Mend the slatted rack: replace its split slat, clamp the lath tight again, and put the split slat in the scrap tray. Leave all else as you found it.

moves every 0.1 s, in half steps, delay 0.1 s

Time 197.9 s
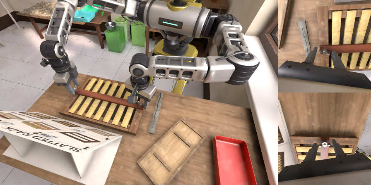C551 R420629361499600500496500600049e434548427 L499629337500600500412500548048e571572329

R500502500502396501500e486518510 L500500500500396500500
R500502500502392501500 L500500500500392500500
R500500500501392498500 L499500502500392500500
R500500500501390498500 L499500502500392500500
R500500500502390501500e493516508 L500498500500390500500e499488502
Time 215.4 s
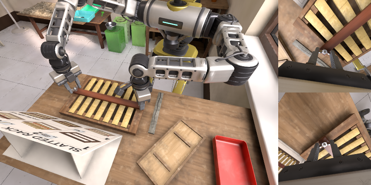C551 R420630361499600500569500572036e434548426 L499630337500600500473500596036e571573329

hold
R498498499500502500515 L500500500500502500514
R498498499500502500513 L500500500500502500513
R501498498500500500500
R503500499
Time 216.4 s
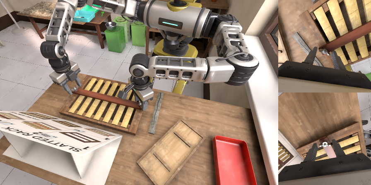C551 R420630361499600500541500591049e433548427 L499630337500600500442500581049e571573329

R502502501501392498500 L498500499500392500500
R500502500501390498500 L500500500500392500500
R500500500502390501500 L500500500500390500500
R500500500502390501500e491516507 L500500500500390500500
R500500500500392500500 L500500500500392500500
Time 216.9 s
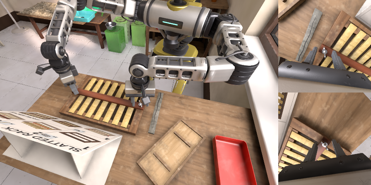C551 R420630361499600501442499582049e431552429 L499630337500600500400500491049e571572329

R498500499500392500500 L500500500500392500500
R500500500502390501500 L500500500500390500500e502490501
R500500500503390499500 L500500500500390500500
R499500502501392498500 L500500500500390500500
R500500500500394500500 L500500500500394500500
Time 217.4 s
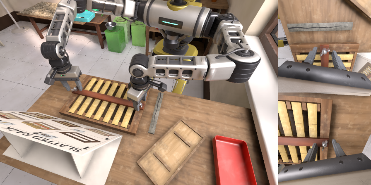C551 R420630361499600500400499491049e429556430 L499630337500600500457500410049e571570330

R502500501502402501500 L500500500500402500500
R500500500502418501500 L500500500500418500500
R500498500500454500500 L500500500500454500500
hold
R500500500
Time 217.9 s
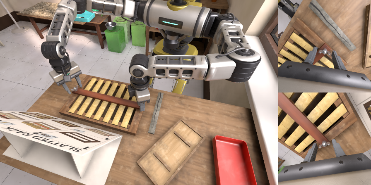C551 R420630361498600500429499430049e428557431 L499630337500600500524500403049e571569330

hold
hold
R500500500500500500460 L500500500500500500460
R500500500500500500460 L500500500500500500460
R500500500500500500460 L500500500500500500463
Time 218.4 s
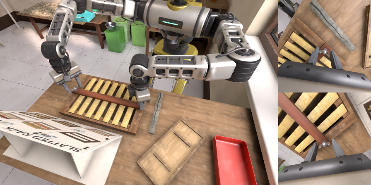C551 R420630361498600500429499430047e428557431 L499630337500600500524500403037e571569330

R500500500500500500490
R500500500500500500490
R500500500500510500490 L500500500500510500500
R500500500500524500500 L501500498500524500500
R501500498500534500500 L501500498500534500500
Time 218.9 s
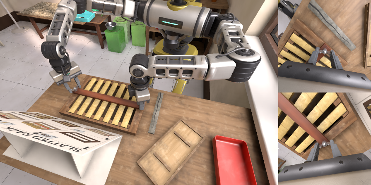C551 R420630361499600500425499434036e428557431 L499630337500600500519500402036e571569330

R501500498500538500500 L500500500500538500500
R501500498500532500500 L500500500500532500500
R501500498500520500500 L500500500500522500500
R501500498498514499500 L500500500500514500500
R501500498498514499500 L500500500500512500500
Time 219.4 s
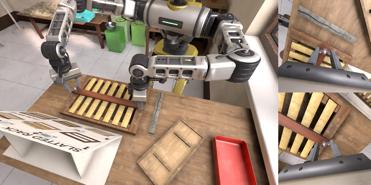C551 R420630361499600501411499455036e429555430 L499630337500600500493500400036e571570330

R501500498500514500500 L500500500500514500500
R500500500500500500500 L500500500500500500500
hold
hold
hold
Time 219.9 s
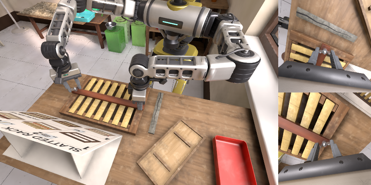C551 R420630361499600500409499459036e429555430 L499630337500600500489500401036e571570329

hold
R500500500500502500500 L500500500500502500500
R500500500500508500500 L500500500500508500500
R500500500500512500500 L500500500500512500500
R500500500500514500500 L500500500500514500500
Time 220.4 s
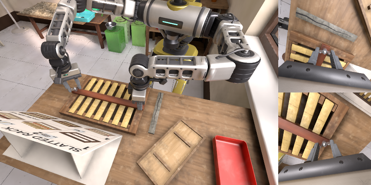C551 R420630361499600500408499462036e429555430 L499630337500600500486500401036e571570329

R500500500500514500500 L500500500500514500500
R500500500500512500500 L500500500500512500500
R500500500500512500500 L500500500500512500500
R500500500500512500500 L500500500500512500500
R500500500500508500500 L500500500500508500500
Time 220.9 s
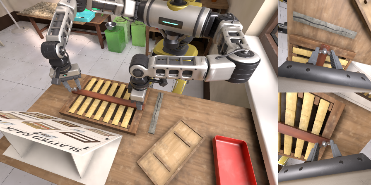C551 R420630361499600500404499471036e429554430 L499630337500600500477500403036e571570329

hold
hold
R500500500500502500540 L500500500500502500514
R500500500500502500540 L500500500500502500512
R500500500500502500540
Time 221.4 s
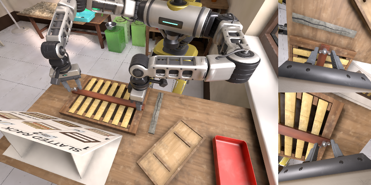C551 R420630361499600501403499474057e429554430 L499630337500600500473500404050e571570329

R500500500500500500538
hold
hold
R500496500 L500498500500508500500
R500492500 L500494500500522500500
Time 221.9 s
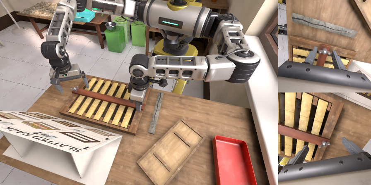C551 R420630361499600501403499475110e429554430 L499630337500600500472500404048e571570329

R500488500 L502488501500532500500
R500484500 L502484501500536500500
R499480502 L500482500500536500500
R499478502 L500480500500536500500
R501476504 L502482501500536500500
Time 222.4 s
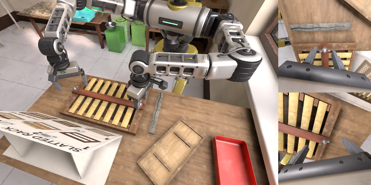C551 R420626362499600500403499475110e430553430 L500626337500600500444500417048e571569329

R501472504 L508488501500536500500
R500470506 L514494503500536500500
R499470508 L519498507500536500500
R498470512 L523500508500536500500
R497468514e495494519 L529500508500534500500
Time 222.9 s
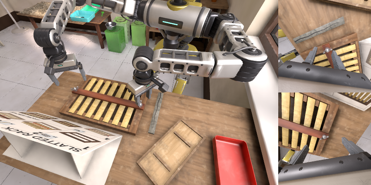C551 R420618363499600500403499475110e430549433 L503624338500600500419500442048e574568329

R498468516 L531500509500534500500
R498470516 L530502511500536500500
R495472519 L532502512500536500500
R494472523 L532500512501536498500
R496474524 L532502512501536498500
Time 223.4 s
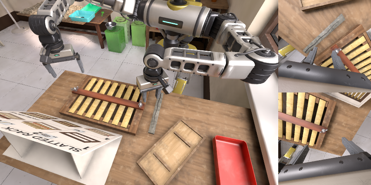C551 R419609368499600500403499475110e429547438 L512624341500600500404499472048e582569327

R496478524 L531506509502534501500
R496482524 L528512506502534501500
R494484523 L523520508500536500500
R496488524 L517526506500536500500
R497490525 L511528504500534500500
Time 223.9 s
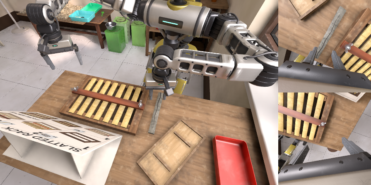C551 R418604374499600500403499475110e429545445 L518626343500600500400499503048e589571326

R496490522 L508528503501530498500
R495492519 L504528501501524498500
R496494516 L500524500500516500500
R500496513 L500516500
R501498509 L500508500
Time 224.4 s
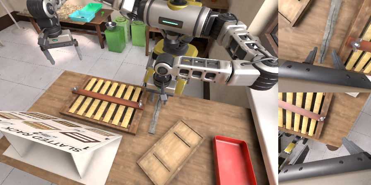C551 R417601380499600500403499475110e428545451 L520634343500600501404500529048e590575326

hold
hold
hold
L500504500500500500492
L500510500
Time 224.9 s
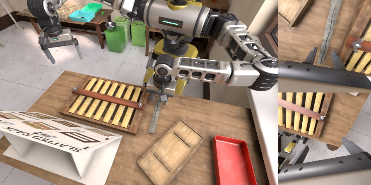C551 R417601381499600501403499475110e428545452 L520635343500600501404500529047e590576326

L501514498
L501516498
L500516500
L499514502
L500514500e498498499
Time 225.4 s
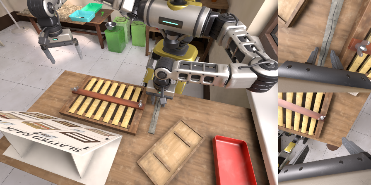C551 R417601381499600501403499475110e428545452 L520639343500600501404500529040e590577326

L502512501
hold
hold
L500502500
hold
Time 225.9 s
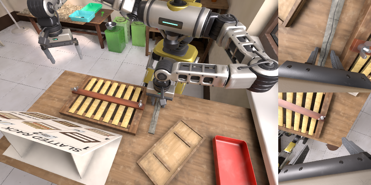C551 R417601381499600500403499475110e428545452 L521641343500600501404500529040e590577326

hold
hold
L500500500500500500479
hold
hold
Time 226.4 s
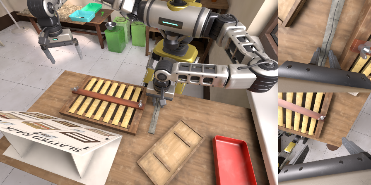C551 R417601381499600501403499475110e428545452 L521641343500600501404500529028e590577326

hold
hold
L500500500500500500493
L500500500500500500504
hold
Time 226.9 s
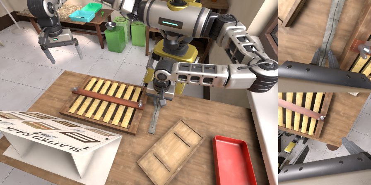C551 R417601381499600501403499475110e428545452 L521641343500600501404500529025e590578326

hold
hold
hold
L500488500
L501476498
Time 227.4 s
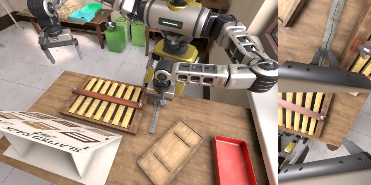C551 R417601381499600501403499475110e428545452 L521641343500600501404500529025e590578326

L506468494
L512464485
L521462478500498500500
L528464470
L533464461
